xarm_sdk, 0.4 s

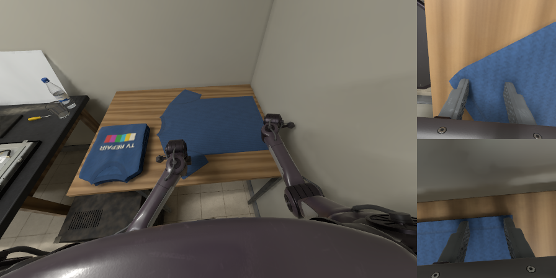R 550 -417 17, 1 -34 -94, -100 0 -1, 44. L 430 92 14, 0 0 -100, 100 0 0, 44. Base. Head -5 54. Camera 125 -7 692, 58 -5 -81, -9 -100 0
right.set_servo_cartesian([549.7, -417.3, 16.6, -179.6, -19.9, -90.0])
right.set_gripper_position(337)
left.set_servo_cartesian([429.8, 92.2, 14.2, -179.9, 0.0, 90.0])
left.set_gripper_position(343)
base.move(0.0, 0.0, 0.0)
head.move(-5.1, 54.0)

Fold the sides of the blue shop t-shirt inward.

right.set_servo_cartesian([548.9, -418.8, 11.5, -179.9, -20.3, -89.9])
right.set_gripper_position(234)
left.set_servo_cartesian([429.8, 92.9, 10.6, -179.8, -0.1, 90.0])
left.set_gripper_position(289)
base.move(0.0, 0.1, 0.0)
